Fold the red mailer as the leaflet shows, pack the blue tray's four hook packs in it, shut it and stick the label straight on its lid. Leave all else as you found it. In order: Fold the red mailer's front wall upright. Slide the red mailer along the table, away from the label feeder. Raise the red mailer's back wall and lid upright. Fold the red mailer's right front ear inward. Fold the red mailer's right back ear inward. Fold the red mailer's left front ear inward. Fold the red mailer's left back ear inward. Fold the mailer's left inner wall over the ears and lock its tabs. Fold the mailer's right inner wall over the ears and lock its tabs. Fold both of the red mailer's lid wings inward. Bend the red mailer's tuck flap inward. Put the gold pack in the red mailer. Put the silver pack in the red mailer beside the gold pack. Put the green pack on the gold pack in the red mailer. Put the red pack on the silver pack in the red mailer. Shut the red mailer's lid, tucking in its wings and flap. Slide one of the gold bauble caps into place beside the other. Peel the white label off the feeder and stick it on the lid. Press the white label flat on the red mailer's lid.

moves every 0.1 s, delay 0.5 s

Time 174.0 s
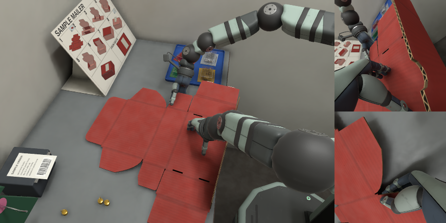C547 R504674421472514405490598518000t514534603i518545604m504543605r489541602e586606457 L526672379487599497519500402081t513510603i518413605m503410606r490410602e549581302

R503499499501499505500t498519491r501497498 L509509502501494497500
R503499498503497510500t498518491i500494497m500489493 L505509500500498499500
R503498497503497512500t498518492i499494498r501496498 L502509499
R504498498503497513500t498517492i499495498r501496498 L501509499
R504499498503497513500 L501509500
R504499497503497512500 L501510500
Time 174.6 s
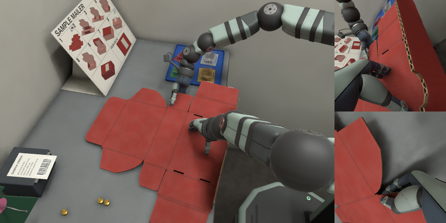C547 R505674421472514405487597518000t513534603i518546604m504543605r489541602e587606458 L528675381490599498527500404081t513510603i518413605m503410605r490410602e549582303

R503498497503496512500 L502511498
R503498496503496513500 L503512497
R503497496503496513500 L503512497m501498500
R503496496502497512500 L503512498
R502496496501498508500t499516493i500495498 L503510498
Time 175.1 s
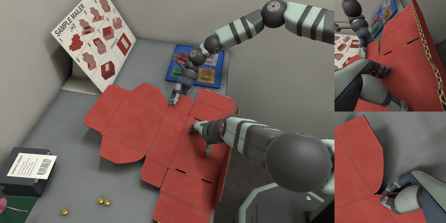C547 R506675421474514404464590523000t513534603i518545604m507544605r490542602e591606462 L529679381490599498527501404081t513510603i518413605m503412605r490410602e548585304

L503508498i500498499m502498500
hold
Li500497499m502497501
R500495497500499501500 Lm503497501
R503494496501496504500i499496499m497487493
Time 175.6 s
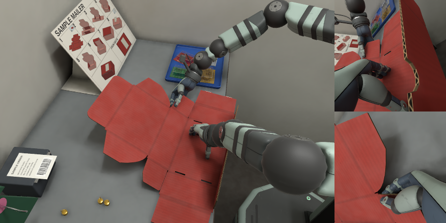C547 R508675421476515404445579526000t513534603i518546604m507544605r490542602e594608465 L529682382489599499527502404081t513510603i518412605m502411605r490410602e548588304

R505491496503494508500 Li500498499m503497501
R507491496503493510500 Li500501500
R508491495504492511500 Lm502496501
R508491494505492511500 Lt500501499
R508491493507492512500t501516493i500494498 Lt499503498i500497499
R508492493508492513500 Lt499504498
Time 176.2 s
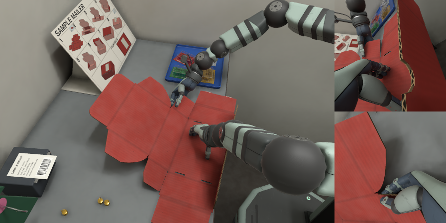C547 R509674421479516404441576525000t513534603i518546604m506544605r490542602e595607466 L529682382489599499527502404081t513511603i518410604m503411605r490410602e548588305

R508493493508492513500 Lt500500501i500496499m500495500
R509494493508493513500 Lt500498502i500498499
R510495493508494513500
R510496492509495513500 Lm500495500
R511497492509495512500 Lt500498501
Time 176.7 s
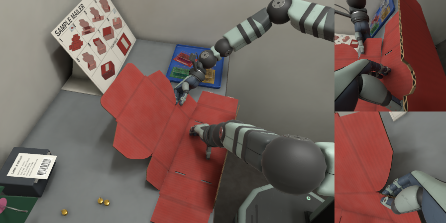C547 R512671420487523404423559524000t512534603i518546605m505544605r490542602e598605468 L529682382489599499527502404081t513512601i517413605m505411606r490410602e548588305

R511498493509495511500e506499504 Lm500495500
R511500493508496510500t502516493r500497498 Lm499495500e499506502
R511500493508497509500 Lt501498501
R511501493508498509500
R511502494508498508500
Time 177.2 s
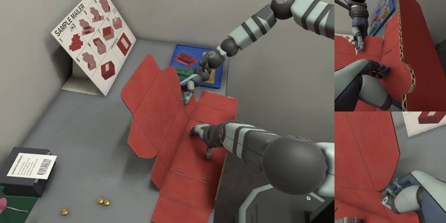C547 R516669418488536407409533524000t512534603i518547605m505544605r490541602e601602471 L530682382489599499527502404081t512512603i518411604m504411605r490410602e548588305

R511503494507499507500
R512504494507499507500 Lm499496499
R512504494507499507500
R508505495504499504500
R505505497 Lm500498500
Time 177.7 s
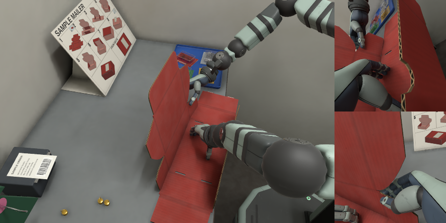C547 R520668417484547413403510524000t513534603i518547605m505544605r489541602e605601473 L530682381489599499527502404081t512510603i518410604m504410605r490410602e548589304

hold
Lm500499501
R504505497501500499500 Lm500500501
R510504497503502503500
R516504497505504508500 Lm500501501
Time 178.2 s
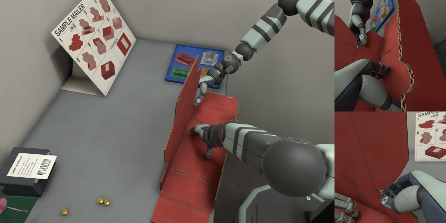C547 R523667416477552418403495524000t513534603i518546605m505544605r489542602e607602475 L530682381489599499527502404081t512510603i518410604m503408604r490410602e548589304

R515504498505505509500 Lt502499500
R511505498504504508500 Lm499502501
R507506497502503507500i499494497m500487492r501498500
R507507497502503506500 Lm498503501
R506506497501502503500
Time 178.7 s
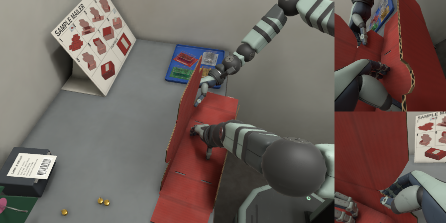C547 R525668415473553420404490526000t513534603i518546605m505545606r489542602e609603476 L530682382489599499527502404081t512511603i518410604m503408605r490410602e548589304

R505506498 Lt500498501m498503501
Ri499492497m502488493 Lm498504502
hold
Lt500497501m498504502
Lm497505502
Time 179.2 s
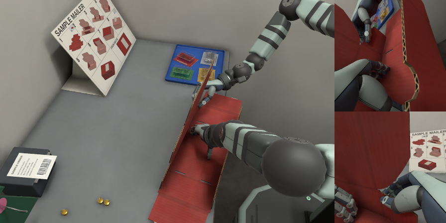C547 R528668415458552426409473532000t514535603i518547605m503544605r490542602e610608476 L530682382489599499526502403081t513511603i518410604m504408605r490410602e548589304

hold
hold
Lm498505501
hold
Lt501497501m498506501
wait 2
Rt500514494
Lt501496501
Lm498507502
hold
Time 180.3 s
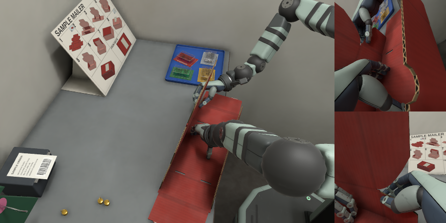C547 R528668415458551425410473533000t514535603i518547605m502544605r490542603e610608476 L530682382490599499526502403081t513510603i518410604m504409605r490410602e548589304

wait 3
Lm498508501
Rt499514494m502487492 Lt500496500
hold
R503504499500496494500 L499506496498499500500t500496501
R502503499499492488500 L499506495498499501500t501495501
R501501500498490484500 L499506495498499502500
R502500500498489483500 L499506495497499502500t500494502
R502500500499489486500 Lm499506502
R502500500499490490500t499517492i500495498 L500507496498500502500t500495501
R502501499500490492500 L500507497498500502500t499497500m499504502
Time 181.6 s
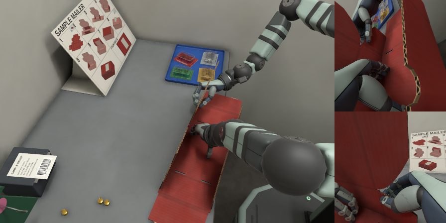C547 R528668415465553423406479528000t514534604i518546604m504544605r490542603e610605476 L530682382489599499526502404081t513509603i518410604m503411605r490410602e548589305

R502501499500490493500 L500507497498499502500m499502502
R504502499500492496500 L500507496498499502500t500498499m500501501
R505503498501496499500i499497499 L500507496497500502500t500498500m500500501
R506504497502498501500 L499507497497500502500m500500501
R507505497502498502500 L500507497m500499500
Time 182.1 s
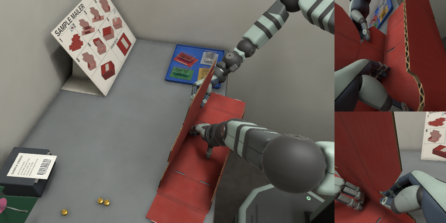C547 R529668415491556418401500510000t513533604i518545604m504545605r490543603e607598475 L530682382485599497526501404081t513508603i518410604m502414606r490410602e548588305

R506506497 L500507496498499501500m500498500
R505506498500499499500 Lm500497500
Lt501498500m500496500
hold
Lm500496500
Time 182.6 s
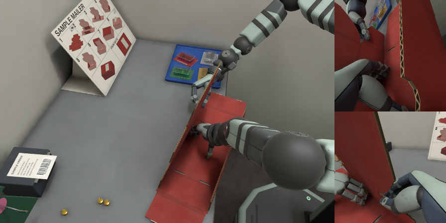C547 R530668415496558419400498503000t513533604i517545604m504545605r490543603e607597475 L530682382480598496526502404081t513508603i518410604m503414606r490410602e548588306

Lm500495500
Lt502499501
Lm500495500
Lm500494500
hold
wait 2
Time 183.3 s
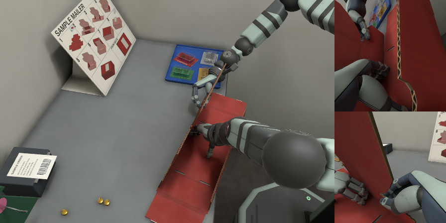C547 R530668414496558419400497503000t513533604i517545604m504545605r490543603e607598475 L530682382480598495527501404081t512507603i518410604m503413606r490410602e548587307

Lm500499499
hold
Li500501500
Lm501500500
L500506496500501500500
Lm501501500
hold
Rt501518492i500498499r500496498 Li501502501m501501501
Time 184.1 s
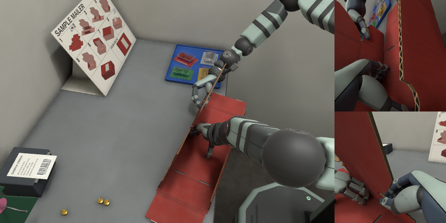C547 R530668414496558419400497503000t513533604i517545604m504545605r490543603e607598475 L530682382480598494527500404081t513508603i517410604m503408605r490410602e548587308

Li501504501m501502501
Li500505502
Li500506502
Lt501498500i500507502m501502501
Li500508502m501503501
Li500509502
L501507496i500509502
Li500510502m500503500
Li500510502
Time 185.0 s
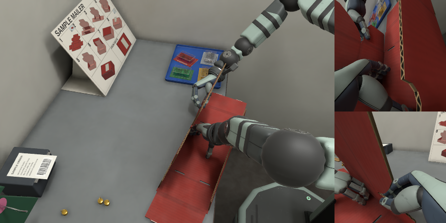C547 R530668414496558419400497503000t513533604i517545604m504545605r489543603e607598475 L529682382480598495527501404081t514508603i518412604m503409605r490410602e548587307

Lt500497501i500511503
Li500512503
hold
Lm500499500
hold
Lm500498500
hold
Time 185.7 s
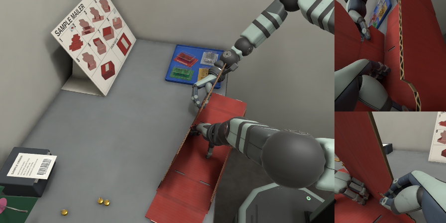C547 R530668414496558419400497503000t513533604i517545604m504545605r489543603e607598475 L529682382480598496527502404081t513509603i517414605m504412605r490410602e548587307

hold
hold
hold
Li501511502
hold
hold
Rt500519492i500498500 Lt500497500
hold
hold
Lt500496501
hold
hold
hold
Li502511502
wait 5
Lt500497501
hold
L501507495
Lt500497500
hold
hold
Lt500497501
Lt500497501i501511502
hold
hold
hold
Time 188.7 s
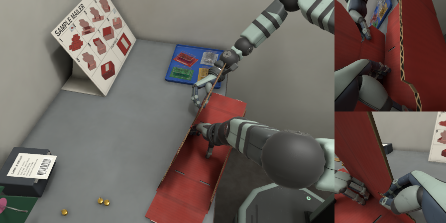C547 R530668414496558419400497503000t513532604i517545605m504545605r489543603e607598475 L529682382480598496527502404081t513509603i518415605m504410606r490410602e548588307

hold
hold
Lr499499500
Rt500520491m500487493r501495498
Li500510502
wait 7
Li501511502
hold
hold
Lr501500500
hold
hold
hold
hold
Li502510502
Lt501497500
hold
hold
Lt501497501
Li501511502
hold
Lr499500500
hold
hold
hold
hold
Li500510502
Rt500519491m500488493
R503504499500501497500t500509497i500499500m500494498r501497499
R502503500500504497500t500499500i500501500m500499500r500501500
R502503501499505497500m500501500
R502502501498506497500t500501500i500499500m500499500r500499500
R501500501499506498500t499501500i500499500m500500499r500499500 Lt501498500
R500500501499506498500i500499500r500500499
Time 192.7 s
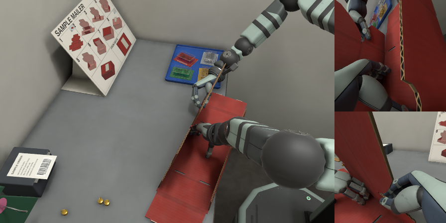C547 R530668414495558419400497504000t513533604i517545605m504545605r489543603e607598475 L529682382480598496527502404081t513508603i517415605m504410606r489410602e548587307

R499499501499506498500t499497499i500503499m500503499r500505500
R500498500499506499500t499494500i500506500m500507500r500505499
R500497499498506499500t500496500i500504500m500506500r500505500
R499497499498506499500t500495500i500507500m500507500r500507499
R499498500499505500500t500493500i500509499m500507500r501509500
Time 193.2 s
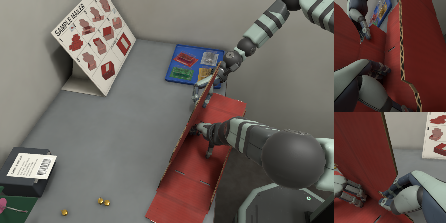C547 R530668415488556418401500514003t513531604i518547605m504546605r489544603e609598476 L529682382480598496527502404081t513508603i517415605m504410606r489410602e548587307

Rt500490500i500514499m499509500r501509500
Rt500488500i500516498m499510500r500510500
Rt500492500i500510500r500510500 Li501511502
Ri500501501
Rm500502500
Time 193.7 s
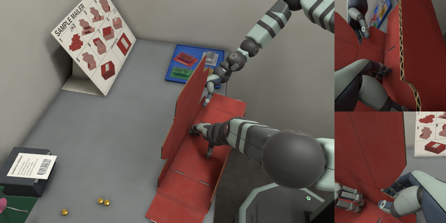C547 R529667416480554418403503525018t513525604i518556605m504555605r489553602e610598477 L529682382480598496527502404081t513508603i517415605m504410606r489410602e548588307

R500500498i500496501
R499501498
Ri500497500
hold
hold
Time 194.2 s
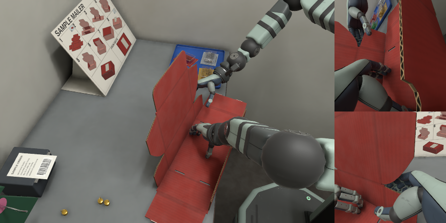C547 R529667416480554419403502526040t512514604i518568605m503565605r490566602e610598477 L529682382480598496527502404081t513508603i517415605m504410606r489410602e548588307

Ri500498500
hold
hold
hold
hold
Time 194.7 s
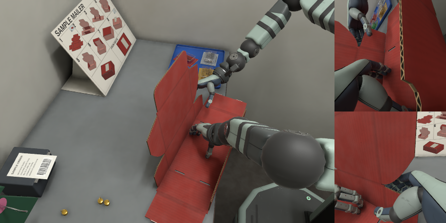C547 R529667416480554418403502525039t512513604i518566605m503566605r490566602e610598476 L529682382480598496527502404081t513508603i518415605m504410606r489410602e548588307

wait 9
Lt502498500
Ri501499500
hold
hold
R499500500498500497500i500499500
R496500501496500493500
R494500502494500491500
R494501502493500490500i499501500
R495502502493500490500
R495502502494500491500
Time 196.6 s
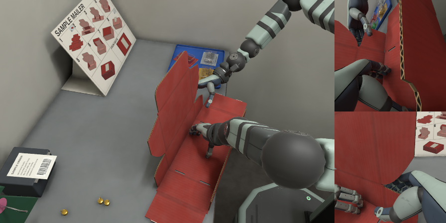C547 R529667416480554418403503526039t512513604i518565605m503566605r490566602e610598476 L529682382480598496527502404081t513508602i518415605m504410606r489410602e548588307

R497501501496500493500
R499500500498500497500
hold
hold
Lt501498500
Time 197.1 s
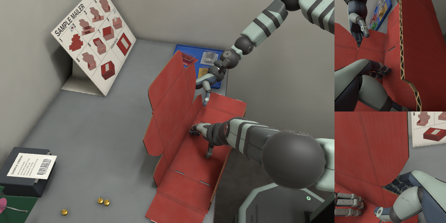C547 R526668417489546412406522524039t512513604i517565605m503566605r490566602e607597475 L529682382480598496527502404081t513508602i518415605m504410606r489410602e548588307

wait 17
L501505495
L502497494
R500499499t500501500i500498500m500498500r500498500 L504489495
R500499499t500503500m500499500r500497500 L508488501499504499500t499502501i500506501
R500499499500499499500t501512498i500493499m500497499r500494500 L513493508500508499500t499504501i500491499
Rt500502500i500498500m500498500r500498500 L514498510500509499500i500487498
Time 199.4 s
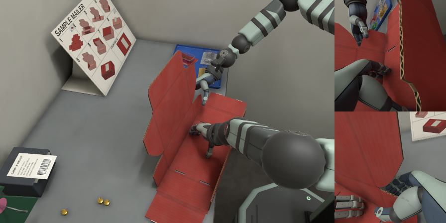C547 R526668417491544411407527523039t512513604i517565605m503566605r490566602e606598474 L529682382480598496527502404081t513508602i518415605m504410606r489410602e548587307

R499500499500499499500t500503500i500495500m500496500r500496500 L513500510500510498500i500488497
R498500499499499498500t500501501i500496500m500496500r500495500 L513500510500510498500
Rt500504501m500495500 L513500508500509499500
R500499498500499499500t500503500i500495500m500496500r500495500 L508503505
R499499499500499499500t500504500m500495500r500495500 L503506501
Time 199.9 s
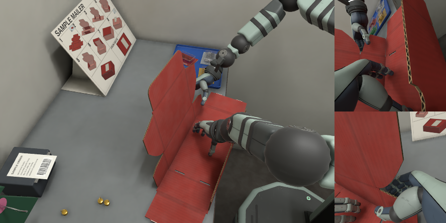C547 R525668417492544411407528522030t513519604i517561605m503564605r490562602e606597474 L533678383481598496519500402081t513510603i518420607m504410606r489410602e548584307

R498499499500499499500t500504500i500496500m500493500r500495500 L500508499
R499500499500499499500i500495500m500496500r500494500 L500508498
R499500499500499499500t500503500m500496500r500494500 L501508498
R500499499500499499500t499504500i500496500m500496500r500494500 L501507499500501500500
R500499499t499504500i500495500m500496500r500494500 L500507498
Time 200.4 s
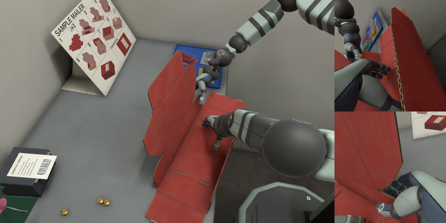C547 R524668417495544410407531520022t513522604i517556605m503558605r490556602e604597473 L539679388483598499506500400081t513511603i518411604m504410606r489410602e548585310

Rt500504500i500495500m500496500r500494500
Rt500505500i500495500m500496500
Rt500505500i500494500m500496500r500499499
Rt500505500m500495500 Li499499500
Rt500499500i500499499m500495500
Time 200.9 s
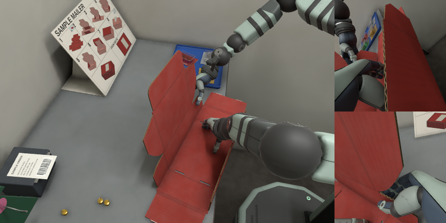C547 R524668417497543410407533519010t513527604i517550605m503551605r490547603e603597472 L538682388482598500505501400081t513511603i518411604m503411605r489410602e548587310

Rt501511496i500492497m500498499r500499499 Lm500498500
Rt503524489i499486494m500496497r500498499 Lm500498501
R504499497501496503500t505535480i498482490m501493495r501496498 Lt499498501
R509498495504490507500 Lm500497501
R513498494506489510500t505535480i497481490m501492496 Li501501500
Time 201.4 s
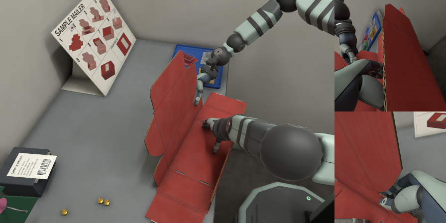C547 R524668417497543410407533519001t513531605i518545606m503545605r490544602e603597472 L538682388482598501505502400081t513511603i518410604m503411605r489410602e548587310

R515499493507491512500t505534481m500490495
R516501493507495513500
R516503492507498513500
R515505493506499510500e509506505
R513506494503499506500 Lm500497500
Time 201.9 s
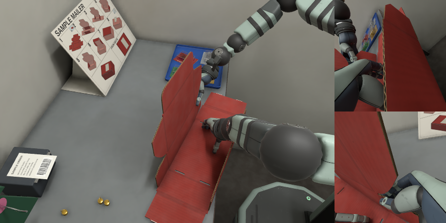C547 R526668416502547412404525512000t513533604i519543605m504545605r490545602e604596473 L538682388482598501505502400081t513511603i517410604m503411605r489410602e548587310

R511506495502499503500
R509505495502499502500 Lm500496500
R508505495501499501500
hold
Lt500498500i499500500
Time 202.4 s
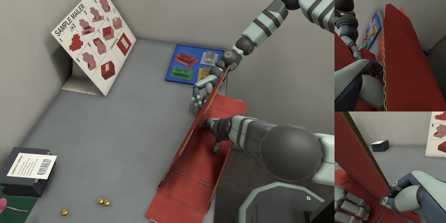C547 R531668414493558419400499508000t512533604i518542606m503546605r490546602e608598476 L539682388482598501505502400081t513511603i518411604m503411605r489410602e548588310

Lm499496501
hold
Lt500497501
L500507498t500497501
Lt500496501
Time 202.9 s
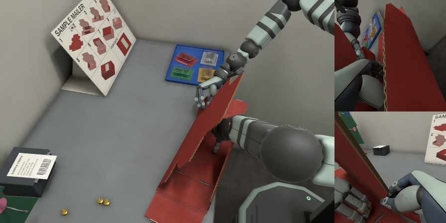C547 R533668413489560421401492508000t512533604i518542606m503546605r490547602e609598476 L539682388482598501505502400081t513511603i518411604m504411605r489410602e548588310

Lm499495500
hold
Rt508534481i498481490m501487494r501493497 Lt501495501
hold
hold
Lt501497500i501500500m499496499
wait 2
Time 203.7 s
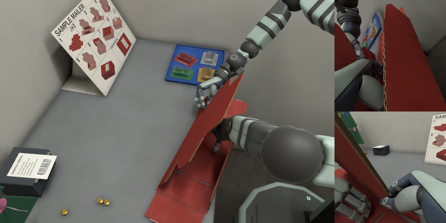C547 R533668413489560421401492508000t511533604i518542605m503546605r490547602e609598476 L539682388482598501505502400081t512509603i517411604m504410606r489410602e548588310

Lm500499500
hold
Lt501496501m500500501
hold
Lm500501501
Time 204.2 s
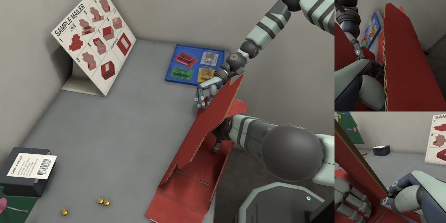C547 R533668413489560420401492508000t511532604i517542605m502546606r490547602e609598476 L539682388482598500505501400081t513509603i518411604m503408605r489410602e548588310

hold
Lm500501501
Lt501496501i500501500m500502501
Li500502501
Rt510535480i498482491m502486493r500493496 Li499503501
Li499505501m500502501
Li499505501m500503501
Li500506502
Rt508533481m497488493r501493497 Li500507502m501502501
Li500508502m501502501
hold
Rm501485492 Li500508502
